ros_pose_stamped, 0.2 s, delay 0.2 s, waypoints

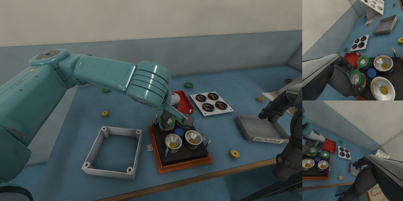R 399 -93 250, 0 0 -100, 100 0 0, 96, tips 15 -12 123, 21 106 124, 4 106 125. L 472 114 111, -1 0 -100, -100 2 1, 46, tips 16 -16 124, 21 -77 125, 4 -78 125. Base. Camera 201 39 438, 67 35 -66, 46 -89 0
right_pose: {position: {x: 0.3992, y: -0.0926, z: 0.2505}, orientation: {x: 0.707, y: 0.707, z: 0.000, w: 0.000}}
right_gripper: {position: 0.0960}
right_thumb: {thumb_x: 0.0150, thumb_y: -0.0119, thumb_z: 0.1231}
right_index: {index_x: 0.0212, index_y: 0.1056, index_z: 0.1243}
right_middle: {middle_x: 0.0040, middle_y: 0.1062, middle_z: 0.1253}
left_pose: {position: {x: 0.4718, y: 0.1135, z: 0.1110}, orientation: {x: 0.700, y: -0.714, z: -0.002, w: 0.002}}
left_gripper: {position: 0.0464}
left_thumb: {thumb_x: 0.0160, thumb_y: -0.0160, thumb_z: 0.1243}
left_index: {index_x: 0.0208, index_y: -0.0770, index_z: 0.1255}
left_middle: {middle_x: 0.0036, middle_y: -0.0779, middle_z: 0.1251}
base: {forward: 0.0000, left: 0.0000, turn_left: 0.000}

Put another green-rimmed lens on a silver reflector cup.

right_pose: {position: {x: 0.3992, y: -0.0926, z: 0.2504}, orientation: {x: 0.707, y: 0.707, z: 0.000, w: 0.000}}
left_pose: {position: {x: 0.4727, y: 0.1118, z: 0.1030}, orientation: {x: 0.700, y: -0.714, z: -0.002, w: 0.002}}
left_gripper: {position: 0.0325}
left_thumb: {thumb_x: 0.0170, thumb_y: -0.0281, thumb_z: 0.1230}
left_index: {index_x: 0.0208, index_y: -0.0701, index_z: 0.1245}
left_middle: {middle_x: 0.0038, middle_y: -0.0733, middle_z: 0.1242}
base: {forward: 0.0001, left: -0.0005, turn_left: 0.000}
